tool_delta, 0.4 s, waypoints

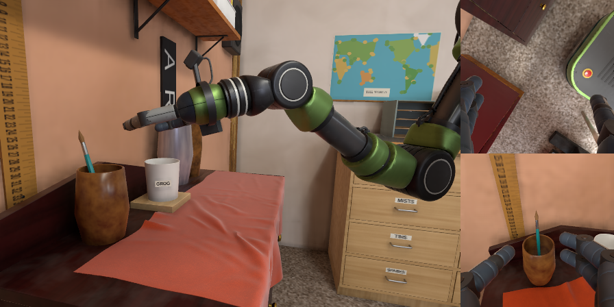R -142 28 478, -88 28 39, 39 -5 92, 55, tips 0 -37 146, 12 35 147, -12 35 147. L 187 511 222, -13 99 11, 96 9 26, 126, tips 0 75 145, 12 -74 147, -12 -74 147. Camera 1164, 0 16 99, 100 -3 0

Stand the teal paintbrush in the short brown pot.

done
